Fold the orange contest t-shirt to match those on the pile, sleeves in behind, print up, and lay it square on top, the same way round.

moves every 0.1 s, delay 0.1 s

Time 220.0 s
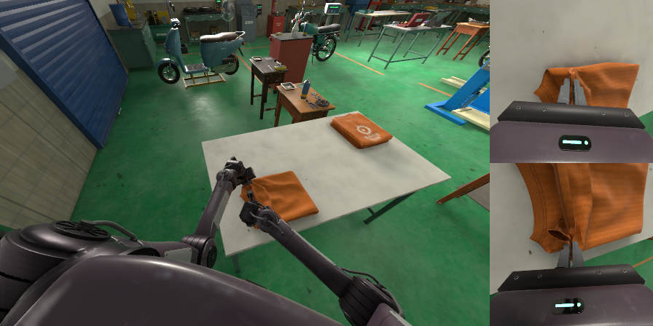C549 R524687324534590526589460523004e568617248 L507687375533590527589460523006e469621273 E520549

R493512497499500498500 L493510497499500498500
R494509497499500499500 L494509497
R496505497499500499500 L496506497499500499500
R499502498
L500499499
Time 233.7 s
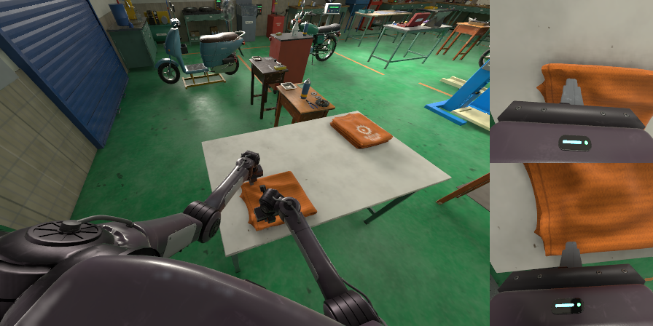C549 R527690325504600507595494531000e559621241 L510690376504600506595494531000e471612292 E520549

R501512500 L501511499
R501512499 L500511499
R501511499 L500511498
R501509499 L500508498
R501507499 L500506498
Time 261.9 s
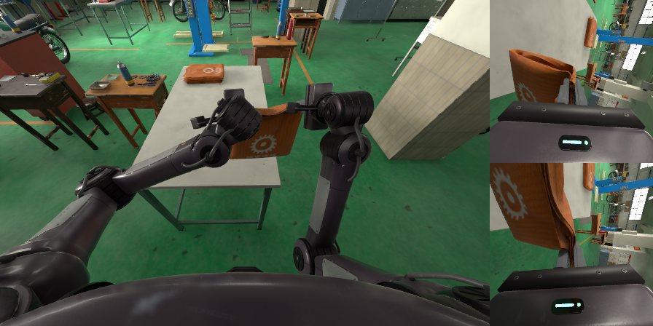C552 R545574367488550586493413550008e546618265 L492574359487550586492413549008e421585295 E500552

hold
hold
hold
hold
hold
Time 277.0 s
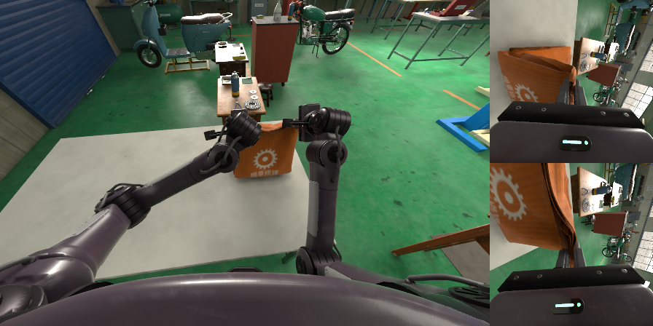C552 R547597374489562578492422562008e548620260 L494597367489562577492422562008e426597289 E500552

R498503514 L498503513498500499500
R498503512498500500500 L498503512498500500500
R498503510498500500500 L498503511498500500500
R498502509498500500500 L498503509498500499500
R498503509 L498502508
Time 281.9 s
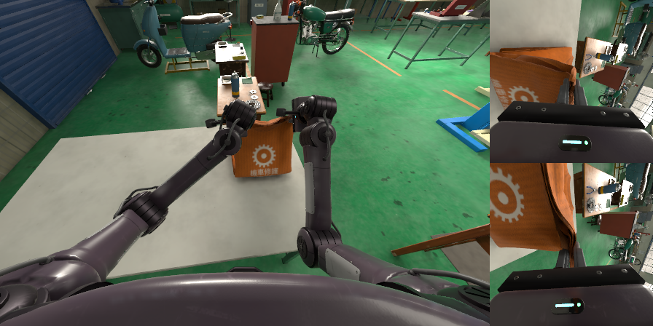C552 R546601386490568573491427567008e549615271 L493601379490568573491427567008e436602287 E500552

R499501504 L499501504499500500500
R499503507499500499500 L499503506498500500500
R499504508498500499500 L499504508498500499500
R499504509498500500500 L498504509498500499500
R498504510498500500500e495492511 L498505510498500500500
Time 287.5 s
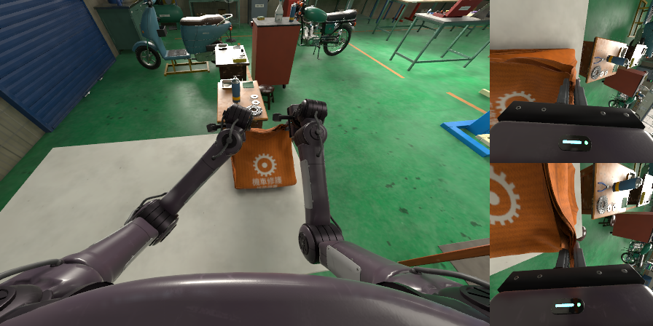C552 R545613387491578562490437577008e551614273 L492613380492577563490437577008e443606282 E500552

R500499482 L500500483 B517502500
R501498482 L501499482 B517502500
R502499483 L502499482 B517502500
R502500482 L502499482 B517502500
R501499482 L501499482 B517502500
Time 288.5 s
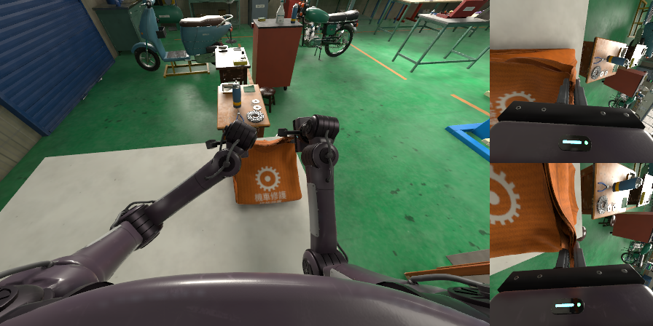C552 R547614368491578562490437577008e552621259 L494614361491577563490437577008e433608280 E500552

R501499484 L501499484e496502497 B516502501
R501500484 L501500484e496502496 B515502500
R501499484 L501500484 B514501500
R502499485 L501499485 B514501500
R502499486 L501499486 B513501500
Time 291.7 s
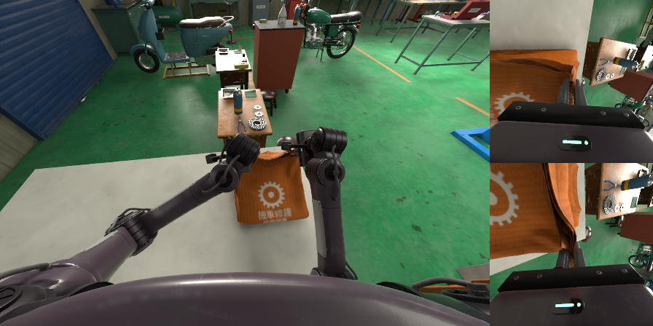C552 R549618355492583555489444582008e556624251 L496618348493583556489444582008e430610277 E500552

R498509511495500499500 L498509512495500499500
R498509512495500499500 L498510512495500500500
R498510512494500499500 L498510512494500500500
R498510512494499499500 L498510511494499499500
R498510512494499499500 L498511511495500499500
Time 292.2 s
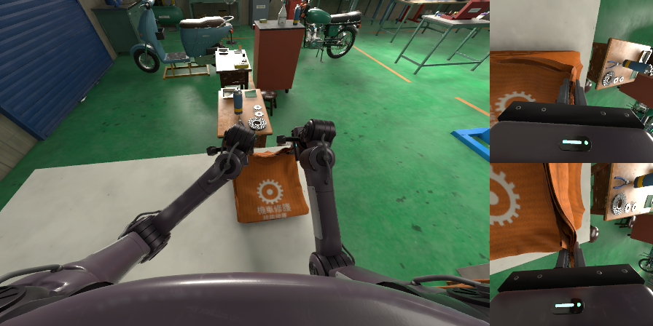C552 R548623362494588547488453587008e556621259 L495623355493588546488453588008e439613275 E500552

R498511511495500499500 L498511511495500499500
R498511510495500499500 L498510510495500499500
R498510509495500499500 L498509510495500499500
R498509509495500500500 L498510509495500499500
R498509508495500500500 L499509508496500500500
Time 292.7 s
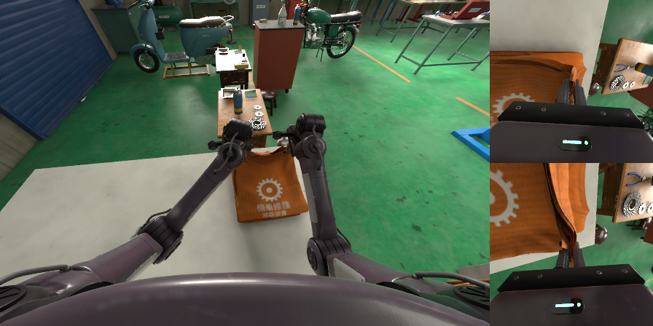C552 R547630369495593537487463592008e556618267 L494630361495593537487463592008e447613275 E500552

R498508507496500499500 L499508507496500500500
R498508505497500499500 L498507506496500499500
R499507504497500500500 L498507505497500499500
R499505504497500500500 L498506504498500500500
R499503503 L499504503498500500500
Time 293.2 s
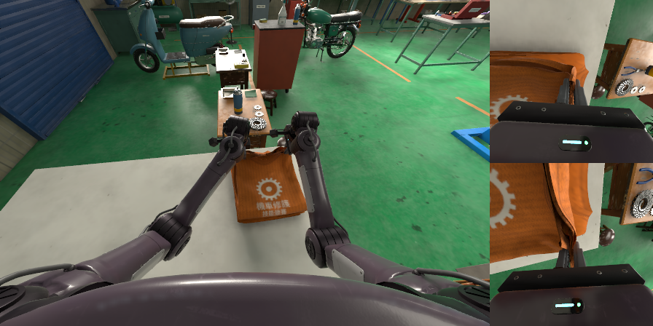C552 R546635373496596529487470595008e555615272 L493635365496596529487471595008e452612276 E500552

R499502501
hold
hold
hold
hold
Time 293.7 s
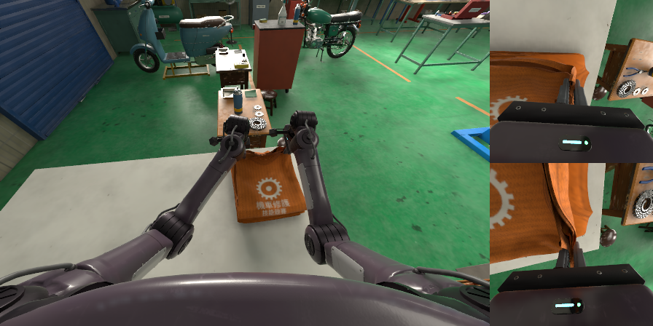C552 R546636374496596528487472595008e554614273 L493636367496596527487472595008e454611277 E500552

R499501500498500499500 L499502501499500500500
R499503502497500499500 L499504502497500499500
R499505504496500500500 L498505504496500499500
R498507504496500500500 L497507504496500499500
R497508505495500499500 L497509505495500500500
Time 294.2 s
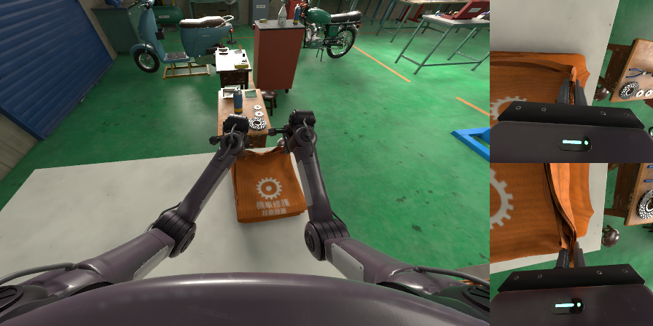C552 R546638375496597524487476596008e554613276 L493638368497597524487476596008e456610278 E500552

R497510505494500499500 L498509505495500500500
R498510506494500499500 L498510506494500499500
R498511506494500499500 L497512506493500499500
R498511505494500499500 L498511505494500499500
R499512504493500499500 L498511505494499499500
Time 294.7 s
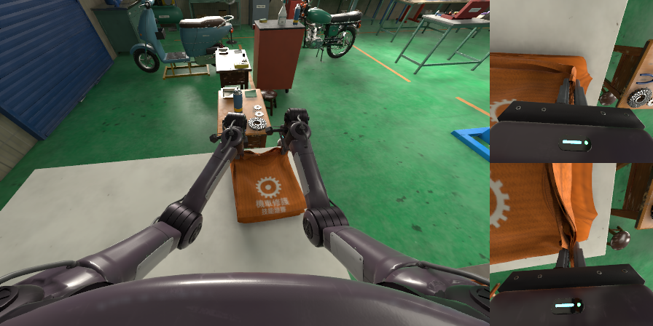C552 R545644379498599513486487598008e553608283 L492644371498599513487487598008e460606282 E500552

R499511504494500499500 L499511504494500499500
R499511504494500499500 L499511503494500499500
R499510503495500499500 L499510502495500499500
R499508502496500500500 L499508502496500499500
R499506501496500500500 L499506501496500499500
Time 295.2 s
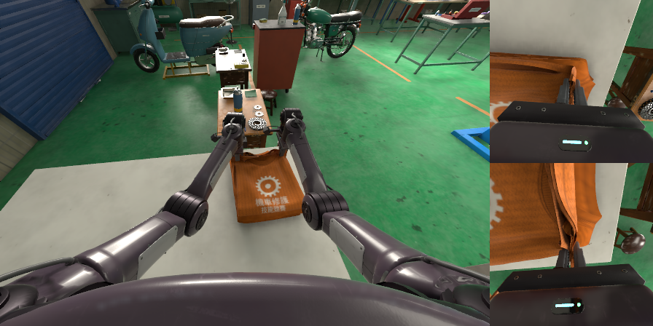C552 R544651382500600501486499599008e552600290 L491651374500600501486499599008e464599287 E500552

R499504500497500499500 L499504500497500500500
R499502499
L499500499
hold
hold
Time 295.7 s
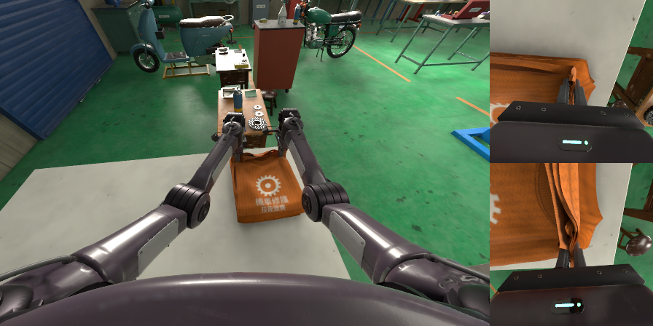C552 R544653382501600497486503599008e552596293 L491653375500600497486503599008e466595290 E500552

hold
hold
L498500498
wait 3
R500500498500500500518 L499500498500500500518
hold
hold
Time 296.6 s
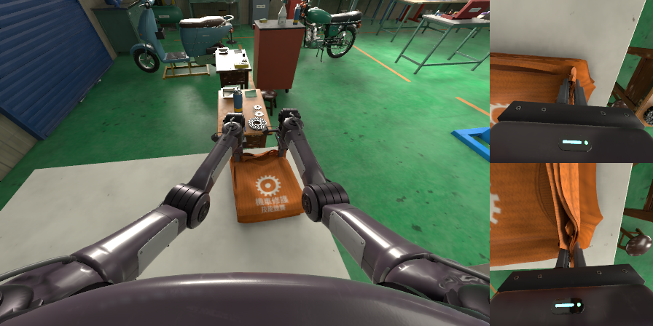C552 R544653382500600497486503599008e552596293 L491653375500600497486503599008e466596290 E500552

hold
hold
hold
hold
hold
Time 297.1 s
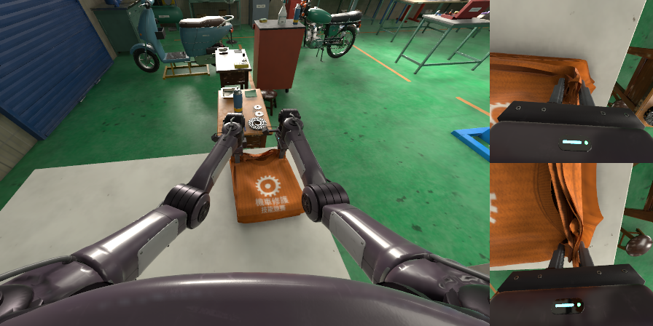C552 R544653382501600497486503599026e552596293 L491654375500600497486503599026e466596289 E500552

R500498499 L499499499
R500498500501500500500 L499499501501500500500
R499499502503500500500 L499499502502500500500
R499499503503500501500 L498498503503500500500
R499499503503500501500 L498498503504500500500
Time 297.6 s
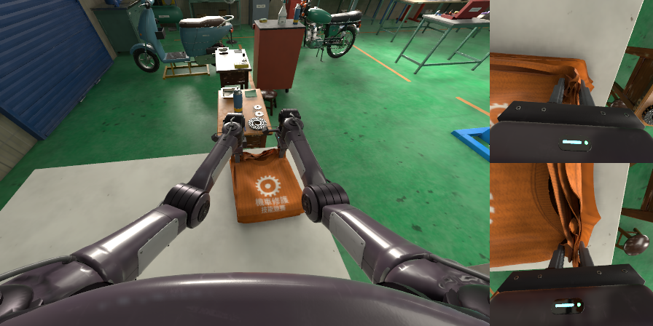C552 R544653383500600499486501599026e552596293 L491654376500600498486502599026e466595290 E500552

R499498504504500500500 L498499504504500500500
R498499505505500500500 L498500505505500501500
R499499506505500501500 L498499506505500501500
R499499507505500501500 L499499506505500501500
R498498507506500500500 L499498507506500500500
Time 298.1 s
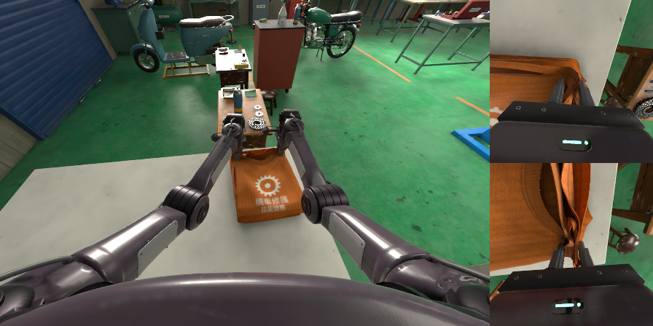C552 R544653387499600507486493599026e552597292 L490654380499600507486493599026e465596289 E500552

R498498507506500500500 L498499507506500500500
R498499507506500501500 L497499507506500501500
R499500508507500501500 L498499508507500501500
R499499508507500501500 L498499509507500501500
R499498509506500501500 L498498509506500501500
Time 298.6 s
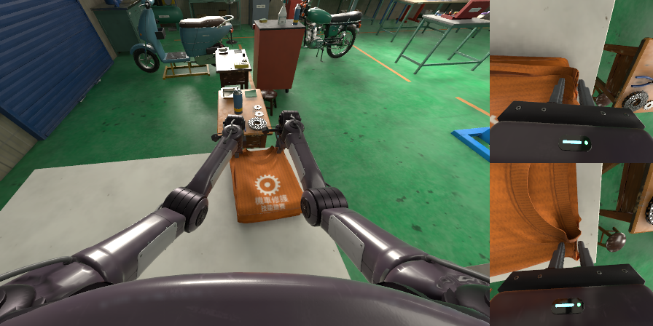C552 R543653392498598518486482597026e551599291 L490654385498598518487482597026e464598288 E500552

R498497509505500501500 L497497509505500501500
R498494509505500500500 L497495509505500500500
R498491508505500500500 L498492508505500500500
R498490506504500501500 L498490506504500500500
R499490503503500501500 L499489503503500500500
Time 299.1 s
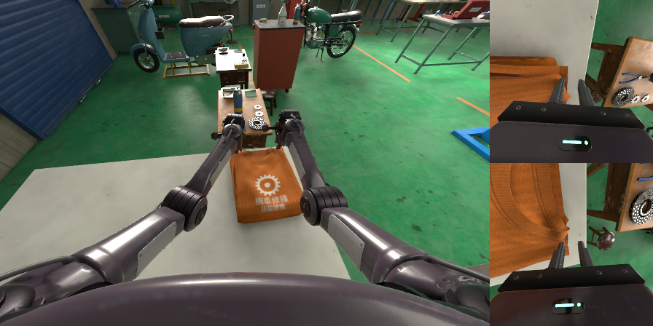C552 R542651397496596527487473595026e551598291 L489651390496596527487473595026e464597288 E500552

R499489501502500500500 L499489502502500501500
R500489500 L499489500
R500488500501500500500 L499488500501500500500
R500487500 L499488500
R499489499 L499488499
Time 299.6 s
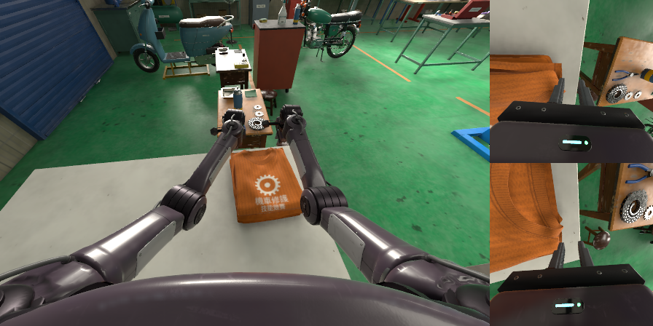C552 R542645399496595530487470594026e551598291 L489646392496595530487470594026e463597289 E500552

R499488499 L499488498
R499490498 L499490498501500500500
R500491498501500500500 L499492499
R500494498 L499494498
R500497499
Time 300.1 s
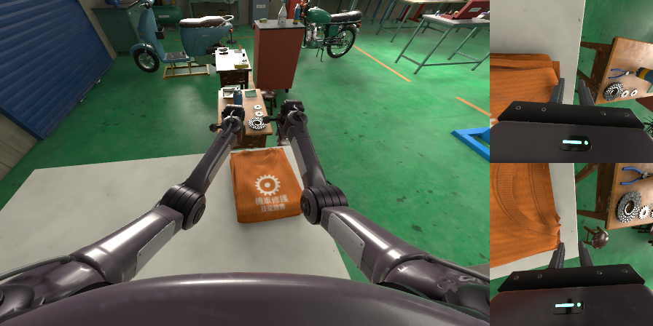C552 R542640399496595531487469594026e551598292 L489641392496595531487469594026e463597289 E500552

hold
hold
hold
R501494496501500500503 L499493496501500500504
R502489494502500500508 L499487494502500500510
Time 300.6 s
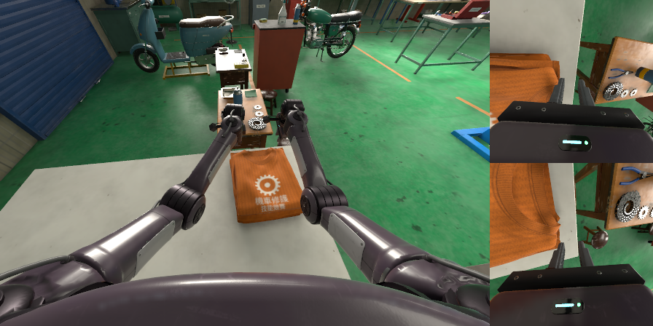C552 R542640399496595531487469594026e551598292 L489640392496595531487469594026e463597289 E500552

R504486493502500500500 L497482492503500500500
R505484493503500500514 L496480490504499501518
R506483492504500501500 L495479488505499501500
R507482491504500501521 L494478487505500501512
R508481489504500500500 L492480484505500501500
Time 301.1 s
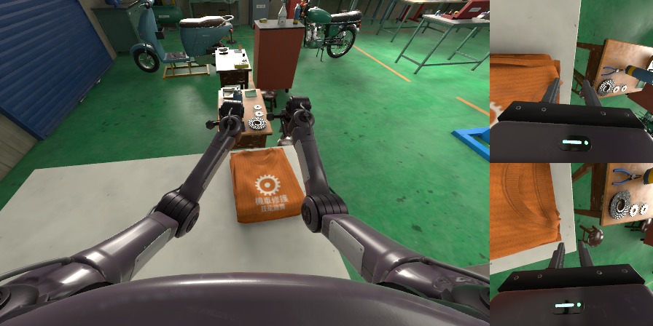C552 R545632396495593536487463592026e552602288 L487630387495592538487462592050e458602286 E500552

R510481488504500500525 L490482482505500500506
R512482487505500501500 L487483479505500500500
R515483486505500501507 L484483477505500501508
R517484483504500500500 L479485474505500501500
R520484482504500500507 L474486472506500501507
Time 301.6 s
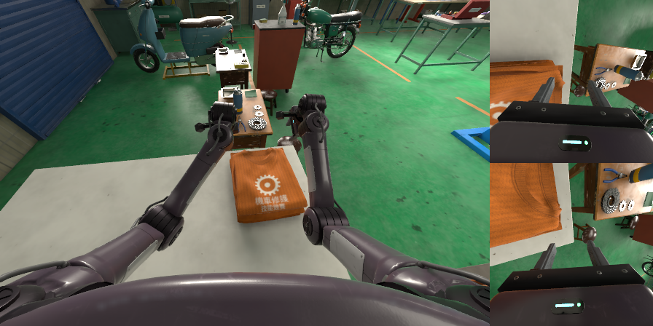C552 R552622390494589544487455588061e554608282 L481620377494588547488453587066e447609280 E500552

R522485481505500501500 L470487470506500501500
R524486479505500501508 L468488469505500501507e472513474
R524488479505500500500 L468491470505500501500
R525490479505500500505 L468494471506499501500
R525493479505500501500 L469496472506499501500
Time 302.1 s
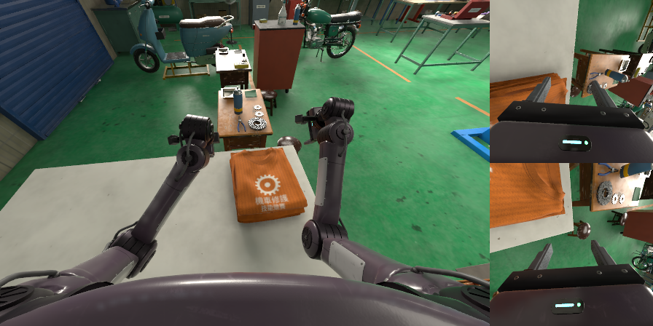C552 R565615380493585553488447584081e553614275 L465614361493582557489443581080e430616267 E500552

R524495479504501501500 L469497473505500501505
R522497479504501500500e494505490 L470498474504500501500
R521498481504500500500e494503492 L473499477504500501500
R513499489 L484499485
R504499496500500500503
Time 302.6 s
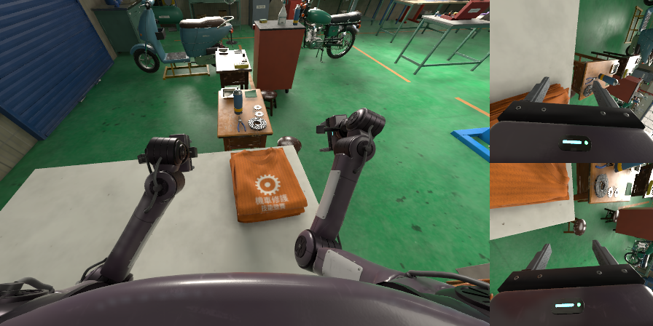C552 R577613370492580559489440579081e548617268 L450613347492577564490436576085e420620248 E500552

R501500500500500500504 L499500500
R506499495501500500500e502501499 L492500494501499500500
R514498487502500500500e498501496 L482499484503499500500
R513497486502500500500e497501497 L483498484503500501500
R505498492e501501500
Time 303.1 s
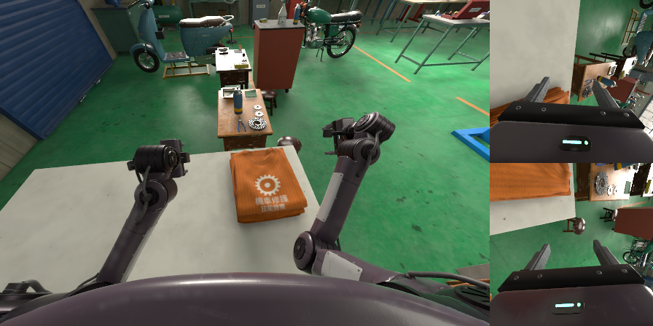C552 R581613366492579561489439578085e547617267 L444613343491575566489434574085e420621240 E500552

Re505501501 L499500499
R503501499500500500503 L496500498500500500503
R510500491502500500500e499500498 L487500490502500500500
R512498487e499500498 L485499486
Re503500500 L491498489
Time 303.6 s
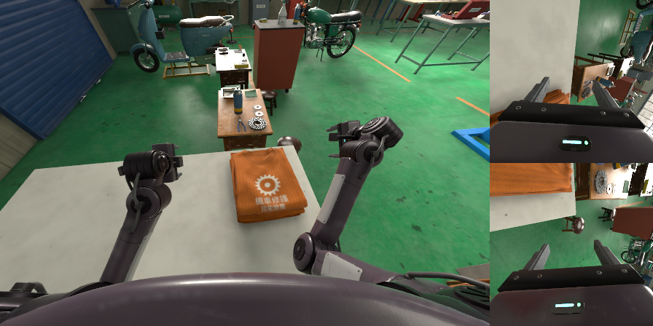C552 R585613363491578562489437577088e547618266 L440613339491574567490432573085e423622233 E500552

R502499497501500500500e506501502
R502501499e506501502 L498500500501500500500
R506500495 L492500495
R509499491501500501500 L488499489502500500500
R507498491 L491498491
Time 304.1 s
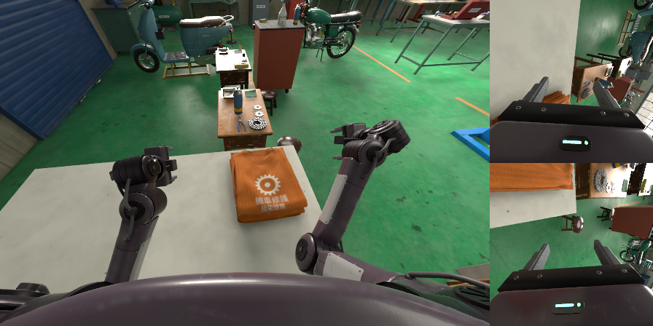C552 R587613361491577563489436576088e548618266 L436613337491573568490431572088e428623228 E500552

R502498496501500500500e504500501 L497499496
Re508501501 L499500499500500501503
R503501498 L495500497501500501500
R506500493501500500500 L491499493
R505498492 L493499493501499500500
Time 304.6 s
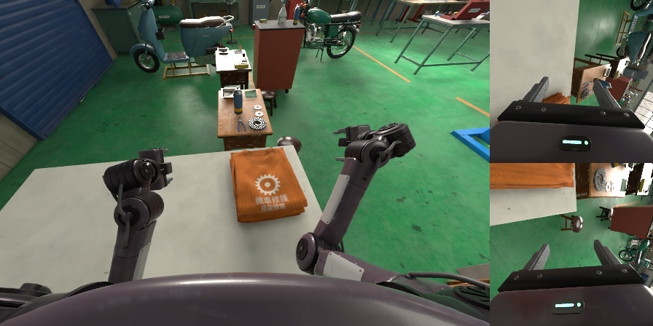C552 R590613359491576564489435575088e549618266 L433613335491571570491430570088e434624224 E500552

R502499496
hold
hold
hold
L500499498
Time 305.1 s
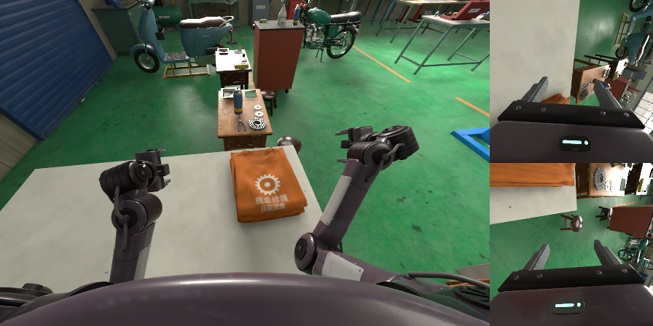C552 R590613358491576565489435575088e548618266 L432613334490571570490429570091e436624223 E500552

hold
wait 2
R500499499
hold
hold
R500498499 L501499499
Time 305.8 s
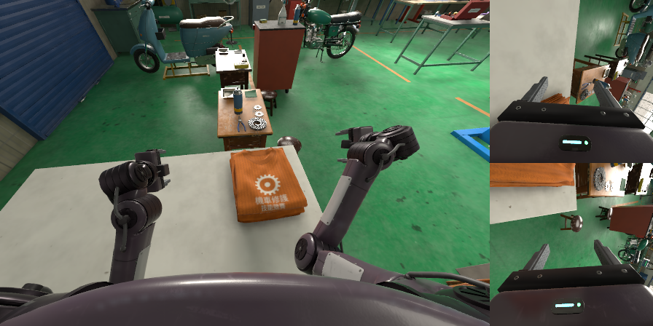C552 R590612358491576565489435575088e548618266 L432613334490571570490429570091e436624222 E500552

hold
hold
L500500499
hold
hold
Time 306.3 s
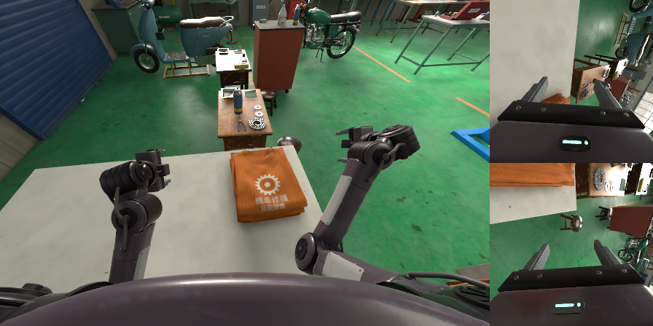C552 R590612358491576565489434575088e548618266 L432613334490571570490429570091e436624223 E500552

hold
hold
hold
hold
hold
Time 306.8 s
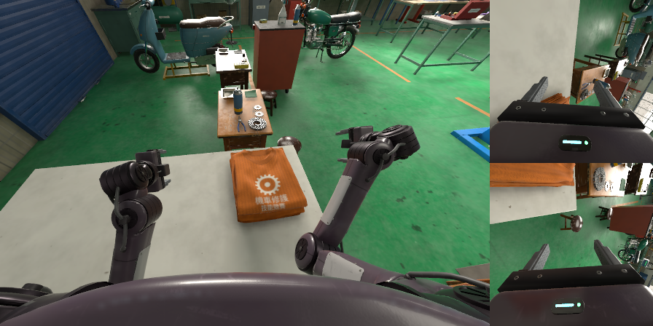C552 R590612358491576565489434575088e548618266 L432613334490571570490429570091e436624223 E500552

done
